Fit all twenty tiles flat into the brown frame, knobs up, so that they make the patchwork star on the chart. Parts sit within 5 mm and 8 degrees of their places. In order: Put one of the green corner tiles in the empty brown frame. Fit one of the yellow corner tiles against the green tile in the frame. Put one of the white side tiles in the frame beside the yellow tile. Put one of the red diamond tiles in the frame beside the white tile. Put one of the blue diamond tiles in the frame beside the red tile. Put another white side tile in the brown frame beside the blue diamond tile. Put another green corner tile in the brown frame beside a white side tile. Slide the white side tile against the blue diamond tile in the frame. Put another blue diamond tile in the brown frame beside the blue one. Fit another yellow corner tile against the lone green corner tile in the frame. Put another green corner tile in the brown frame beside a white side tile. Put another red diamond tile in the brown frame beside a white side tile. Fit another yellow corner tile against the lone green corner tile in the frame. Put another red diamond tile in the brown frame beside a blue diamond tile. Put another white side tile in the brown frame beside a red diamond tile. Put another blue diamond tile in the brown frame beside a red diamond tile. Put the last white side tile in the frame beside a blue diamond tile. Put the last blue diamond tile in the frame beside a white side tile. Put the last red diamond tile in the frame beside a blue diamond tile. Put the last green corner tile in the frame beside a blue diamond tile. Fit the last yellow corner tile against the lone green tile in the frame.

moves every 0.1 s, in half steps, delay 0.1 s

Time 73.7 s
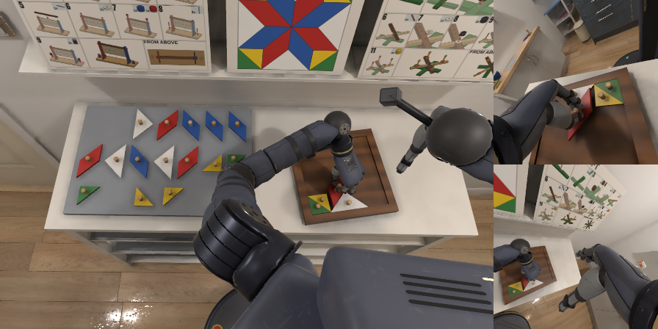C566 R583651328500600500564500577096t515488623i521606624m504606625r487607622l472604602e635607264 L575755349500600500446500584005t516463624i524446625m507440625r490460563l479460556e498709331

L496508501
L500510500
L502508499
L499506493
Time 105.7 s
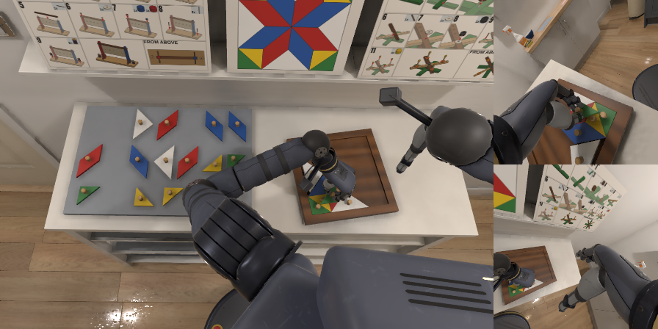C566 R583651328500600500564500577096t515488623i521606624m504606625r487607622l472604602e635607264 L571748339500600500409500541007t515465625i524443626m507444626r490459563l479460557e480713322

L602504504500496500500e597508505
L595502502502496499500e589504499
L585500497502496499500
L568500499
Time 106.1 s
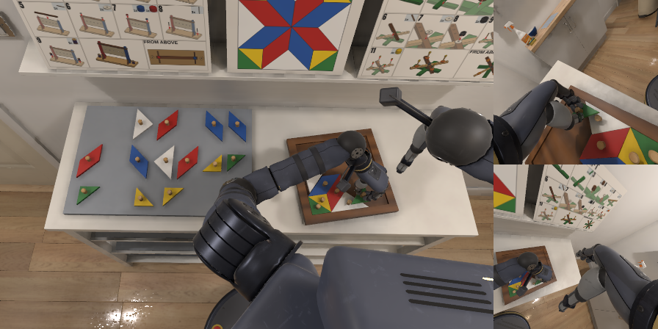C566 R584651328500600500564500577096t515488623i521606624m504606625r487607622l472604602e635607264 L594749340499600499408499539007t515465625i524443626m507444626r490459563l479460557e501714324

L549502502502498499500
L531506505
L517512504
L507516502
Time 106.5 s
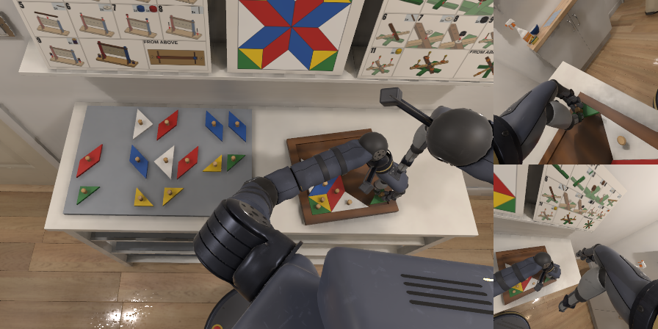C566 R584651328500600500564500577096t515488623i521606624m504606625r487607622l472604602e635607264 L606750341499600500407499537007t515465625i524443626m507444626r490459563l479460557e512713324

L501518502t501497499i499502499
L499516498
L499512498
L499508498
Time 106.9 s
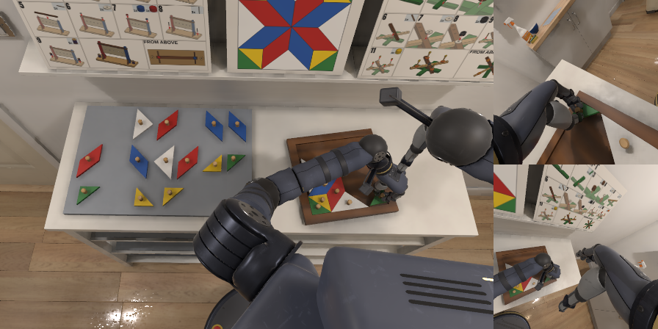C566 R583651328500600500564500577096t515488623i521606624m504606625r487607622l472604602e635607264 L607753341500600500407500537007t515465625i524443626m507444626r490459563l479460557e513713323

L500504500
L500502500
hold
hold
L502502506500512500500
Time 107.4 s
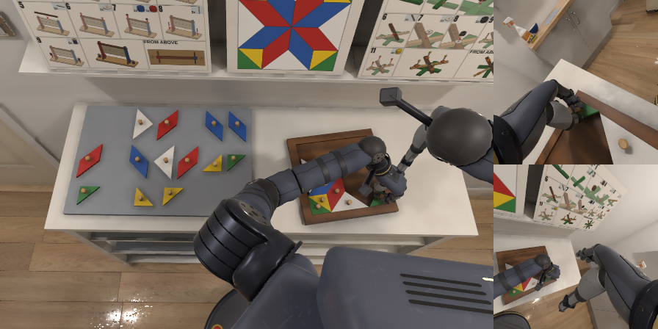C566 R584651328500600500564500577096t515488623i521606624m504606625r487607622l472604602e635607264 L607755341500600500407500537007t515465625i524443626m507444626r490459563l479460557e513713323

L506502510500524500500
L505502509500518500500
L503506503
L500508500
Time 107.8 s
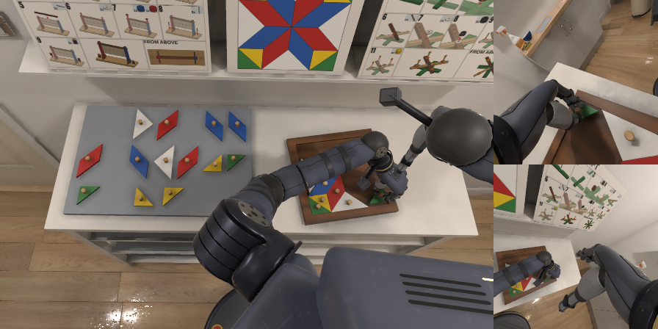C566 R584651328500600500564500577096t515488623i521606624m504606625r487607622l472604602e635607264 L607755342500600500412500548007t515465625i524443626m507444626r490459563l479460557e516711326

L500508497
L503506495
L508504493e501496504
L509502495e499492511
